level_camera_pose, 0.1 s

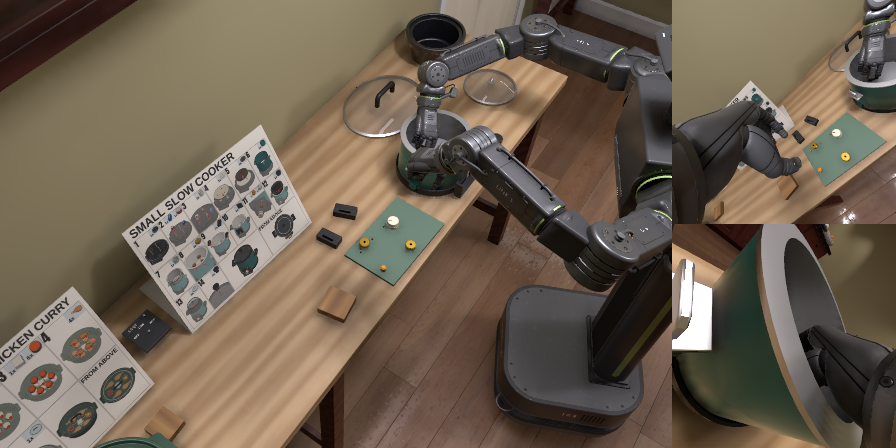R 226 1334 1261, -27 96 -5, 14 -1 -99, 23, tips 13 20 105, 20 56 105, 5 55 105, -8 34 55, -18 32 50. L 184 1080 928, 1 100 0, 76 0 -65, 20, tips 13 -17 104, 13 -62 105, 6 -37 62, -9 -34 55, -19 -34 49. Base. Camera 1399, 0 80 60, 100 0 0
R557833565473596495514499401023t500500500i500500500m500500500r500500500l500500500 L546770482501600500576500435020t500500500i500500500m500500500r500500500l500500500 B500500500

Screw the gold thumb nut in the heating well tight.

R557834565473596495514499401005t503526490i498491496m500492495r500500497l500500498 L546770482501600501576500435020t501501500i501500500
